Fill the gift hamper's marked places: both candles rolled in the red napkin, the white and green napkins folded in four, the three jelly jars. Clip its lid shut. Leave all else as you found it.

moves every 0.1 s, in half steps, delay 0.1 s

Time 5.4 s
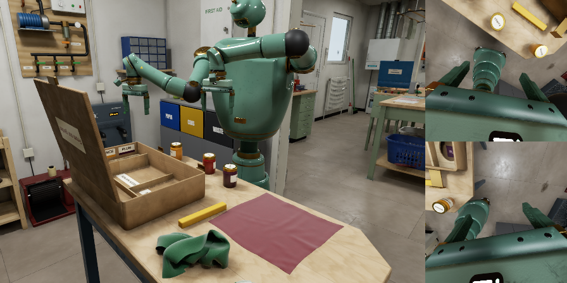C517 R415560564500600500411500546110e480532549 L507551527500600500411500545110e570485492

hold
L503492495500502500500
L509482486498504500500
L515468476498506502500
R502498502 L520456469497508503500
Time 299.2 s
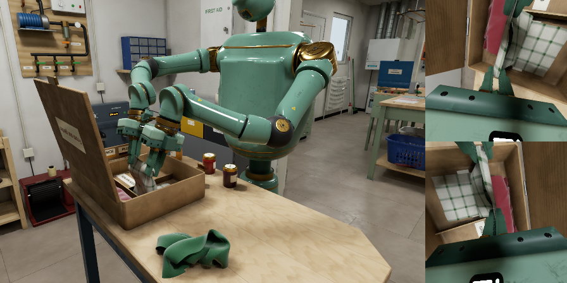C517 R441576447491591460431465436002e436508539 L459576427468593483569535564013e547545437

R492508494 L492508492502498500500
R498512500 L500514498
R500514502 L503514503
R503512503 L505512503498500500500
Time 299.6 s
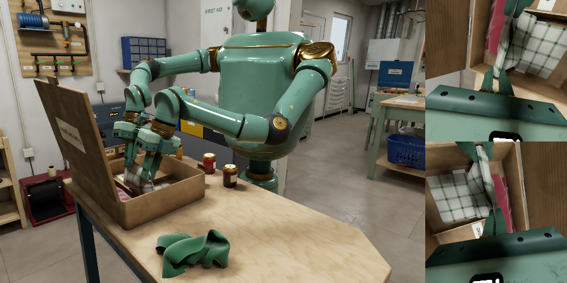C517 R439578445491592461431466436002e437510537 L458578426469594484568534565013e545544437

R510508508498500502500 L510506508497500503500
R516502517497500503500 L518502515
R523498521497500505500 L523500521497500503500
R526498525497500505500 L526498523497500503500
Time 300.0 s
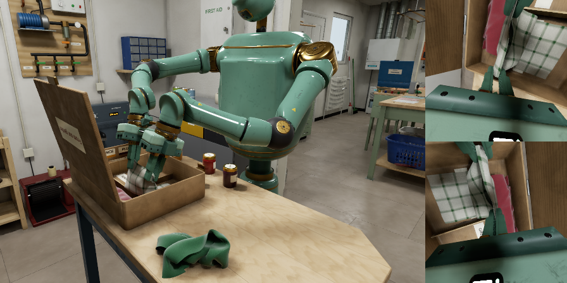C517 R441579447490591459431464437002e437511539 L460579428467593482568536564013e548546437

R524502525497500505500 L525502521497500505500
R523502521497500503500 L523502519497500505500
R523506519497500503500 L523506519497500503500
R523508519497500505500 L523508519497500503500
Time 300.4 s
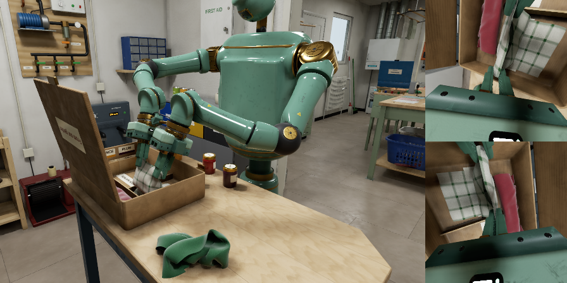C517 R446579452487589457432460438002e435510543 L465580433464591480567540563013e553551437

R521510520495500505500 L520510518495500505500
R519510520495500505500 L520512518495500505500
R518512518497500505500 L520514518497500503500
R520514518497500505500 L520514516497500503500
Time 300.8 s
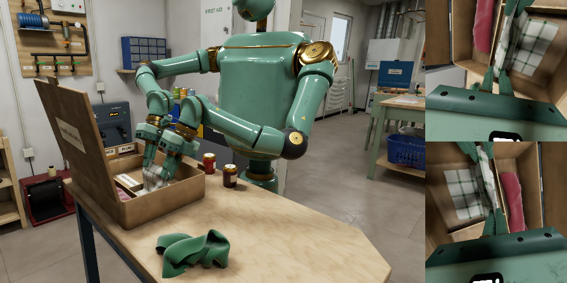C517 R451582456484587454434456439002e434512546 L469582436461589477565544561013e558554438

R520516516497500505500e499508506 L518516515497500503500
R518518516497500503500 L518518516497500503500
R518518516497500503500 L516518515497500505500
R516520515497500503500 L516522515497500505500
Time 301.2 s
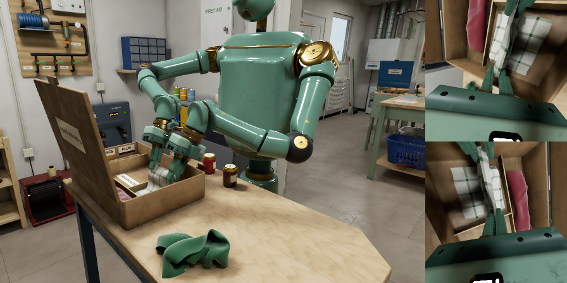C517 R455585459482586452435453440002e434514547 L473586440459588475564547560013e562557439

R515520513497500505500 L515522513497500503500
R513520511 L515522511
R510522510498500502500 L510520510498500502500
R508520508 L510520510
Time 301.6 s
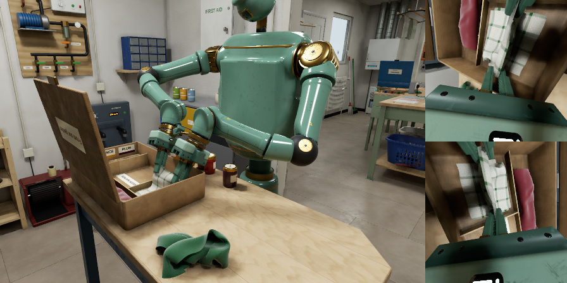C517 R457590462480584450436450441002e434519549 L475590442457586473563550559013e567560440

R508520508 L508518508
R508516506498500502500 L507516505498500500500
R505514505 L505514505
R503510503 L505510503
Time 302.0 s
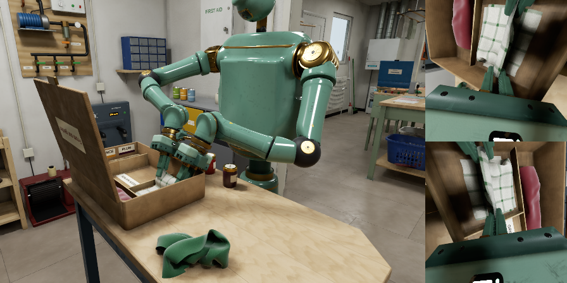C517 R459594463479584450437449441002e435522549 L477595444456586472563551559013e570562441

hold
R500506500
R500504500
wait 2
R498500500 L500496500
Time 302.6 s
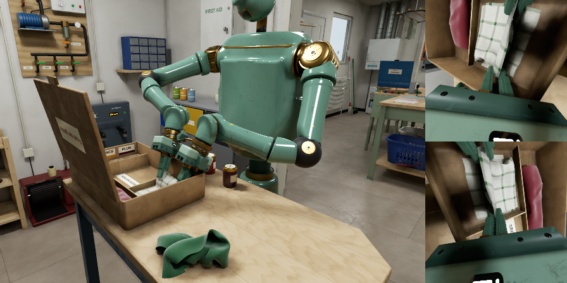C517 R459594464480584450437450441002e435522549 L477595444456586472563551559013e570562441

R498496500498502500500 L500490500502500500500
R498488498 L500484498
R500482498500500498500 L500480498502500498500
R498478498502500498500 L499476496503500495500
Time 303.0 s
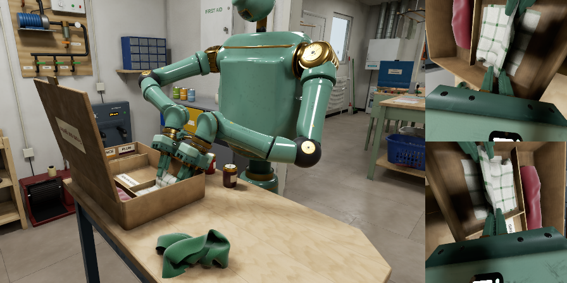C517 R459592463480584450436450442002e435521549 L477593444457586473563550559013e569561441

R498476500502500498500 L499474496
R496474499502500498500 L497474497503500497500
R495474497503502497500 L497474495503498495500
R492474494503502497500 L492474492503498495500
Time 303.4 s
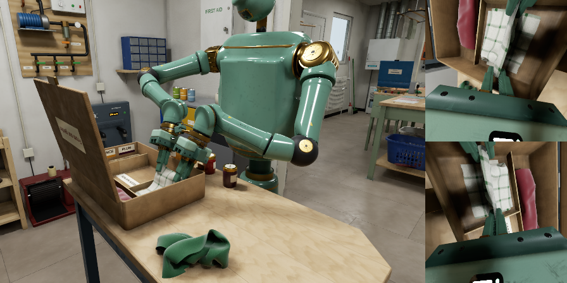C517 R459588463481585451435452441002e434519550 L477588443459588475564547560013e567560440

R488476490503500497500 L489474488503500495500
R485476487503500497500 L484474485503500497500
R482476484503500497500e497472488 L482476484503500497500
R480476484503500497500 L482478482
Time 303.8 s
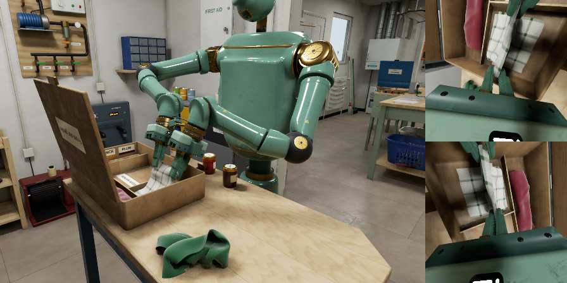C517 R456583461483587453434455440002e434515548 L474583441461589477566544561013e562558439

R480478482503500497500 L482478482502500498500
R478478482503500497500 L480478482503500497500
R478480482502500498500 L479482480503500495500
R477482481502500498500 L479482478
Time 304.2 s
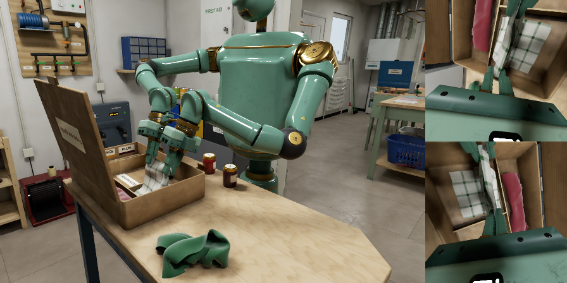C517 R452579457485588455433457439002e433510546 L469579437463591479567541562013e557554438

R475482479503500497500 L478484476502498498500
R475484479503500497500 L476486477503498497500
R475490479503500497500 L476490475503500497500
R472496477 L476494475502500498500
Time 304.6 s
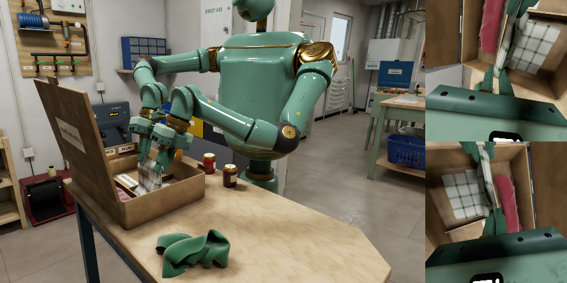C517 R447576452487589457432460438002e434508544 L464576432466592481567538564013e552550437

R470498476502500498500 L476498475502500498500
R470502476502500498500 L473502473
R470506476 L472506474502500498500
R470508476502500500500 L472506474
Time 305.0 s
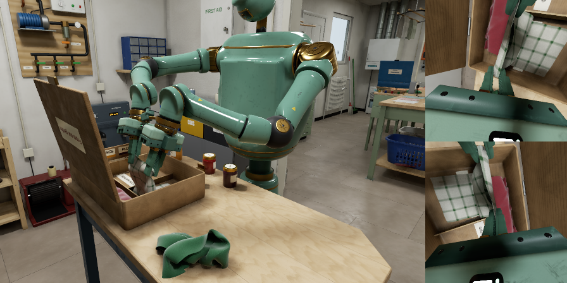C517 R441576447489590458431463438002e436508540 L459576427468593483568536564013e547546437

R470508478503502497500 L474506475
R475508479 L478508476500500500500
R477512481 L481510478
R480516482 L483516479
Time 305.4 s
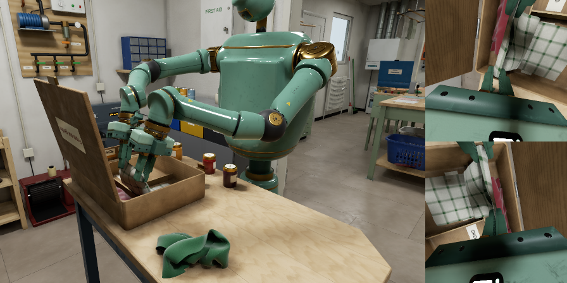C517 R435578441491591459430465437002e439511534 L453578421469594484569534564013e541540437

R478520482 L482522482500498500500
R480524484 L484524483
R483526487 L487524487
R488522492 L492520492
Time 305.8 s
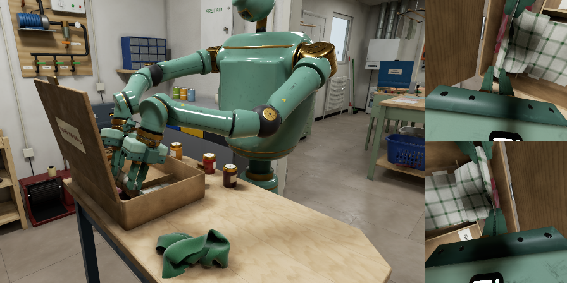C517 R431583437491591459430465437002e442515530 L449583418469594484568533565013e537538439

R495516497 L499516494
R505514505 L506514501
R511514512 L510514508
R514510517 L515510513
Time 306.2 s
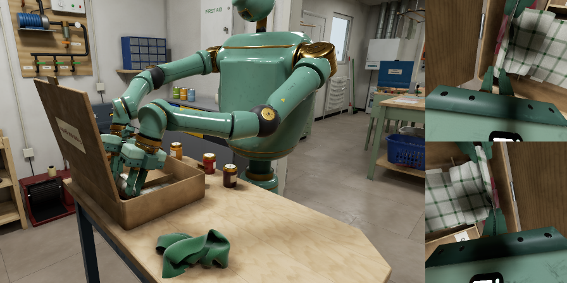C517 R431585437490591459430465438002e443516529 L449586418469594484568534565013e537538439

R517508519 L518508516
R518504518e490492512 L518504515
R518502516 L518502515
R516498515 L517500513
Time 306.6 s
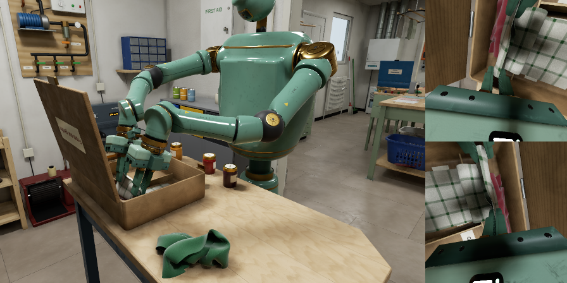C517 R434587441490591459430464438002e441516533 L452587421469594484568534565013e541542439

R515502513 L517500513
R511500512 L512500510
R508500508 L510500506
R503498505
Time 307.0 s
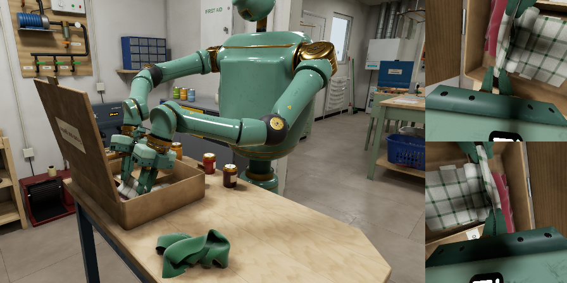C517 R437587443490591459430464438002e440515535 L455587423469594484568534565013e544545439

L504498501
hold
R500500502
hold
R500494502 L500494500
R500488502502500502500 L500488500502502500500
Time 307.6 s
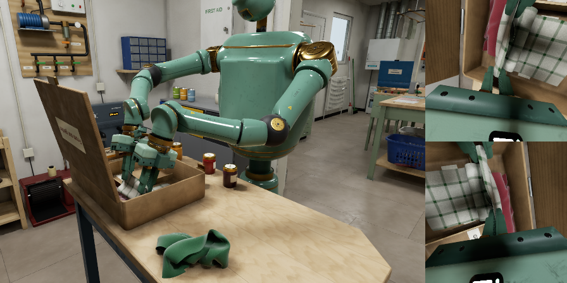C517 R437587443490591459430464438002e440515535 L455587424469594484568534565013e544545439

R500482502504500501500 L500482502
R500478500504500499500 L500478502502502500500
R500470500506500499500 L498472502504500499500
R498466502506500499500 L498466502504500501500
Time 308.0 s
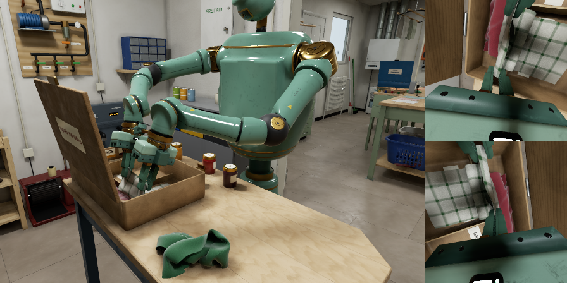C517 R437584443490591461430466437002e439513535 L455584424469594485569533564013e544544438

R500464502506500501500 L498464502504502501500
R500464502506500499500 L501462504506502499500
R505462503 L503460505
R505460505503500497500 L506458507503500497500
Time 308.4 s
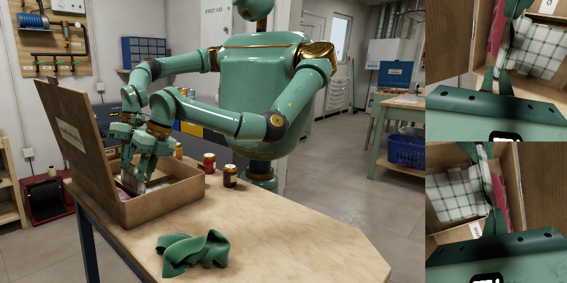C517 R437577444491593465430469436002e439509534 L455577424469594489570531565013e542542437

R510458510503500497500 L510458510503500497500
R515454513503500497500 L516456515503500497500
R518454516505500497500 L520454516503500495500
R520454518505500495500e494464508 L520454516503500495500
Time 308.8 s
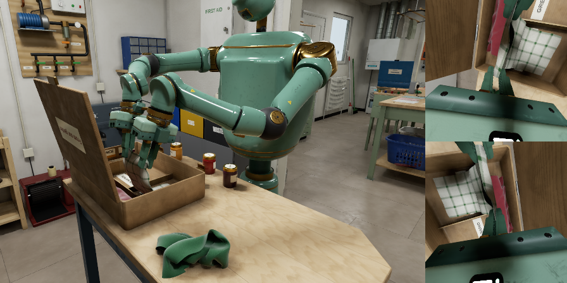C517 R439568445492594467430471435002e438504535 L457568426470595491570528565013e542539436

R520456518 L518456516503500495500
R518458518503500497500 L518458516503500495500
R516458515503500497500 L516458515503500495500
R515458513505500495500 L513458513505500497500
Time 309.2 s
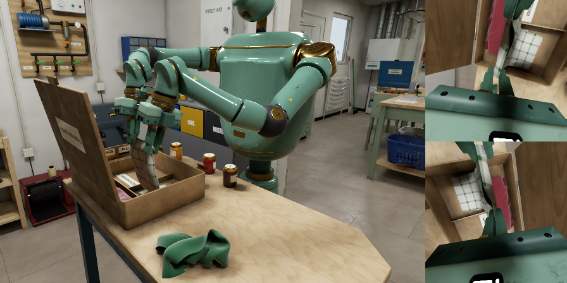C517 R443559449494595469429474434002e436497538 L461559430473596493571525566013e541537434

R515460511 L513458511505500497500e494478491
R513458511503500497500 L513458511503502495500
R513458511503500497500 L511458512503500495500e498464480
R510460510503500495500 L511460512e504456470
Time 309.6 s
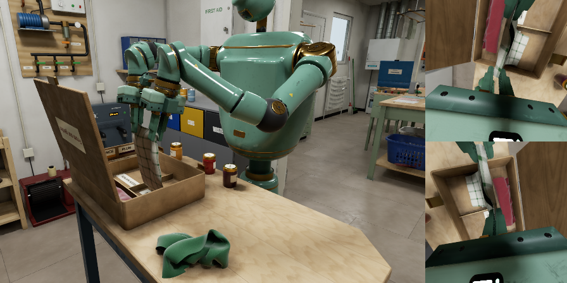C517 R445550451497596471428478434002e436492539 L463550432475597496572521566013e540532432

R508464508503500495500 L510464508503500497500
R508468506503500497500 L510470506503502497500
R505474505503500497500 L505476505503500495500
R502480502503500497500 L503480503503500497500
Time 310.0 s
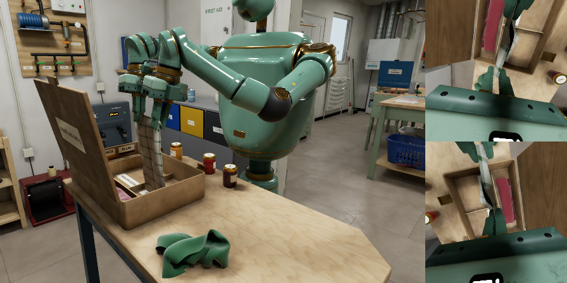C517 R447543453499596473428481434002e436487540 L465543434477597498572519567013e541524427

R500482500503500497500 L500482502503500497500
R500484500503500497500 L500484500503500497500e499476494
R500486498503500497500 L500486498503500497500e498472492
R497488497503500497500 L497486495503500497500e499474494
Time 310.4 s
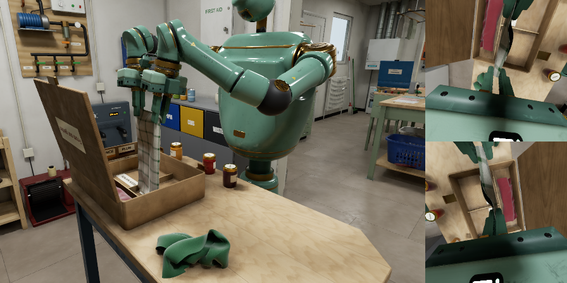C517 R447539453501597476427484433002e437485539 L465539434480598500573515567013e540519426

R497490495503500497500 L495490495503500497500
R495490495501500496500 L494490493503500497500
R493494495502500498500 L492494494502500498500
R492496494502500498500 L493494495502500498500
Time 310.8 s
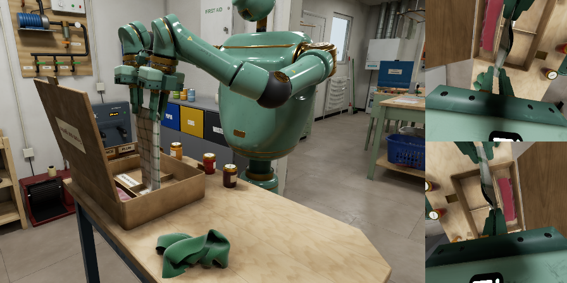C517 R446537452504597478427487433002e438484537 L464537433482598502573512568013e539515425

R492498494 L493498495
R495498495502500500500 L495498495
L497498497500500500500
hold
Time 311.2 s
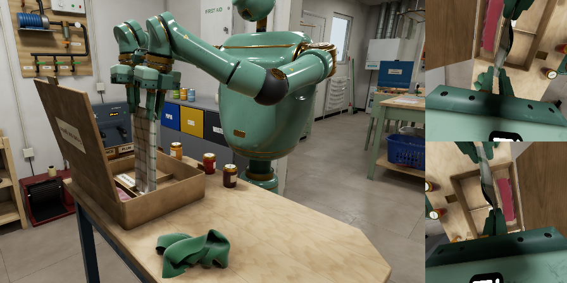C517 R445537451505598479427489433002e439485535 L463537432483599503573510568013e537514426

hold
hold
hold
hold
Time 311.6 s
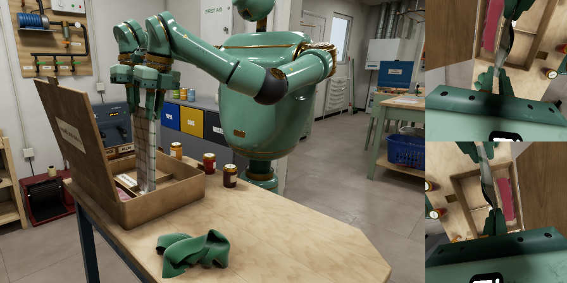C517 R445536451505598479427489433002e439485535 L463537432483599503573510568013e537513426

hold
hold
hold
hold
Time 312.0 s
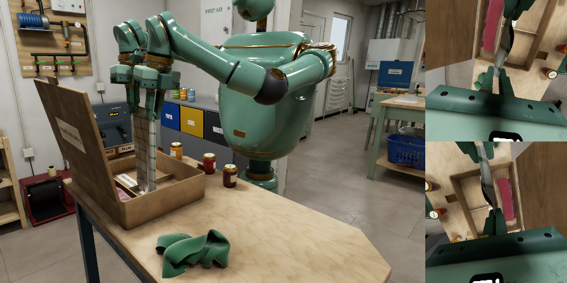C517 R445536451505598479427489433002e439485535 L463537432483599503573510568013e537513426

hold
hold
hold
hold
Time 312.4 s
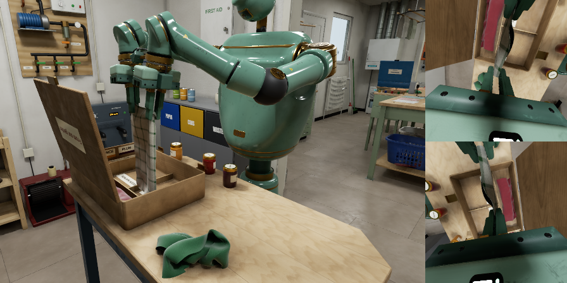C517 R445536451505598479427489433002e439485535 L463537432483599503573510568013e537513426

hold
hold
R498500498 L500500500
R493502495500500498500 L500500498
R490504492502500498500 L499502496502500498500
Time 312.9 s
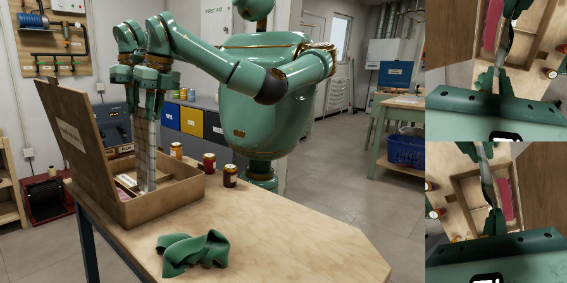C517 R444537450505598479427490433002e439485535 L462537431483599503573510568013e537514427

R489504488 L497504497
R489506488 L497506497
R490508490500500498500 L497508497
R494508493502500498500 L500510498502500500500
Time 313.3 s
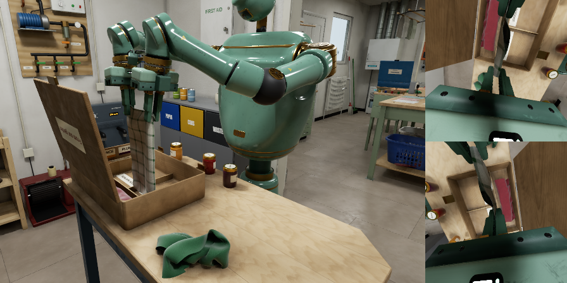C517 R442538448506598480427491432002e440486532 L462538430484599504573509568013e536514427

R497508497 L500510500
R500510500 L502510502502500498500
R500512502502500498500 L502512502502500498500
R501512504 L502512502
